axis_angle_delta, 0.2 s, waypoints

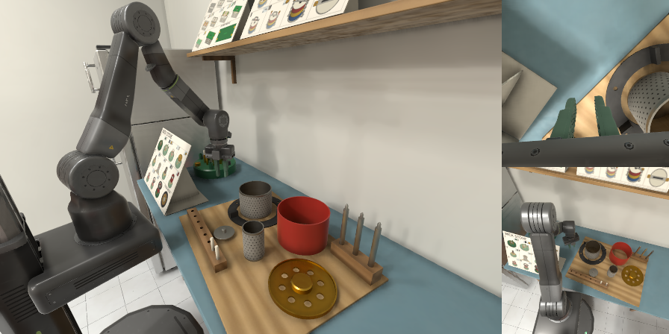R 498 -11 132, 0 0 -100, 52 -85 0, 24. Base. Camera -14 -732 520, 63 67 -39, 72 -70 -4

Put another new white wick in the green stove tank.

position: -3.4 -4.0 -0.4; rotation: -0.98 -0.18 -0.10 0.3
base: 0.0 0.0 0.0
